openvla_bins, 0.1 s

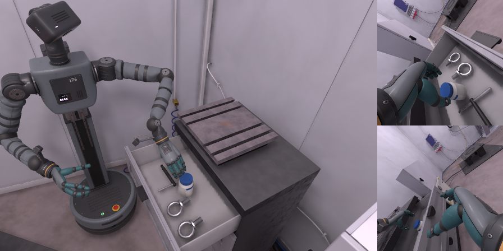R -405 208 943, 95 -2 31, 24 68 -69, 96, tips 15 -12 123, 21 102 125, 4 107 125, -13 107 121, -28 104 102. L -68 196 1058, 25 71 66, -42 -54 73, 69, tips 15 -4 125, 21 -88 126, 4 -88 126, -12 -90 122, -27 -87 109. Camera 1017, 4 -76 -65

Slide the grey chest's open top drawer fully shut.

128 128 128 128 128 128 255 128 128 128 128 128 128 128 128 128 128 128 128 128 128 128 115 127 125 132 141 122 167 128 126 128 128 129 128 128 130 128 128 129 128 128 128 128
